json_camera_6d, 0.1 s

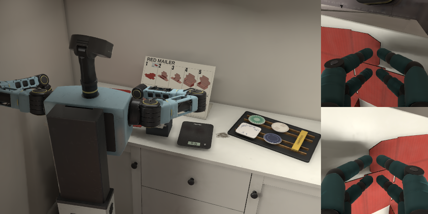R -192 86 1837, -41 73 54, -89 -46 -6, 5, tips 19 -11 131, 19 11 131, -19 10 131, -19 -10 131. L -544 46 1899, 39 83 41, -90 24 36, 5, tips 19 11 131, 19 -10 131, -19 -10 131, -19 10 131. Base. Camera 1056, 1 -86 -51
{"right": {"position": [-0.192, 0.086, 1.837], "rotation": [-0.202, 0.504, -0.840, -0.888, -0.455, -0.059], "gripper": 0.005, "thumb": [0.019, -0.011, 0.131], "index": [0.019, 0.011, 0.131], "middle": [-0.019, 0.010, 0.131], "ring": [-0.019, -0.010, 0.131]}, "left": {"position": [-0.544, 0.046, 1.899], "rotation": [-0.197, 0.505, -0.840, -0.901, 0.244, 0.358], "gripper": 0.005, "thumb": [0.019, 0.011, 0.131], "index": [0.019, -0.010, 0.131], "middle": [-0.019, -0.010, 0.131], "ring": [-0.019, 0.010, 0.131]}, "base": [0.000, 0.000, 0.000]}

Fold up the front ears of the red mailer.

{"right": {"position": [-0.196, 0.101, 1.847], "rotation": [-0.200, 0.500, -0.842, -0.889, -0.454, -0.059], "gripper": 0.005, "thumb": [0.019, -0.011, 0.131], "index": [0.019, 0.011, 0.131], "middle": [-0.019, 0.011, 0.131], "ring": [-0.019, -0.010, 0.131]}, "left": {"position": [-0.541, 0.062, 1.906], "rotation": [-0.198, 0.502, -0.842, -0.901, 0.244, 0.358], "gripper": 0.005, "thumb": [0.019, 0.011, 0.131], "index": [0.019, -0.010, 0.131], "middle": [-0.019, -0.011, 0.131], "ring": [-0.019, 0.010, 0.131]}, "base": [0.000, 0.000, 0.000]}
